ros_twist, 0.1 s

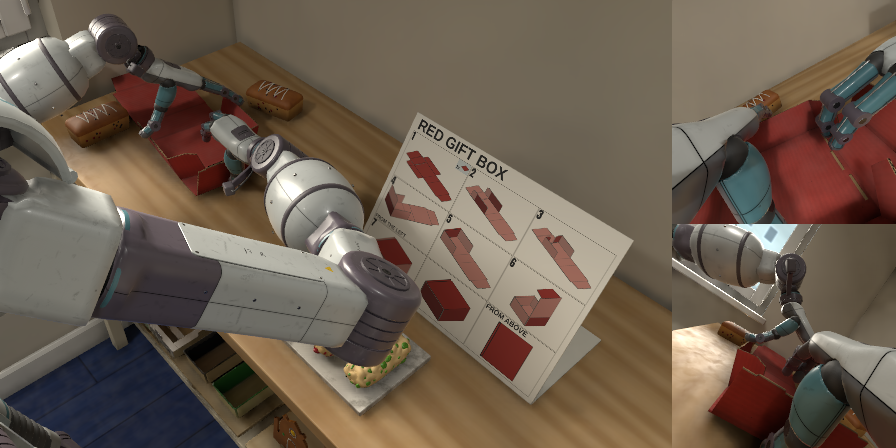R 616 159 53, 16 54 -83, 24 79 56, 93, tips 22 -1 153, 30 112 155, 6 112 154. L 649 293 54, -8 -15 -98, -96 26 4, 119, tips 22 45 129, 37 -177 119, 5 -189 126. Base. Camera -119 -759 938, 56 46 -68, 64 -77 0

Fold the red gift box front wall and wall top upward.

right_twist: {linear: {x: 0.007, y: 0.028, z: 0.033}, angular: {x: 0.09, y: -0.05, z: 0.00}}
right_gripper: {position: 0.080}
right_thumb: {thumb_x: -0.001, thumb_y: 0.014, thumb_z: -0.001}
right_index: {index_x: 0.000, index_y: 0.000, index_z: 0.000}
right_middle: {middle_x: 0.000, middle_y: 0.000, middle_z: 0.000}
left_twist: {linear: {x: 0.000, y: 0.000, z: 0.000}, angular: {x: 0.00, y: 0.00, z: 0.00}}
left_gripper: {position: 0.119}
left_thumb: {thumb_x: 0.000, thumb_y: 0.000, thumb_z: 0.000}
left_index: {index_x: 0.000, index_y: 0.000, index_z: 0.000}
left_middle: {middle_x: 0.000, middle_y: 0.000, middle_z: 0.000}
cmd_vel: {linear: {x: 0.000, y: 0.000}, angular: {z: 0.00}}
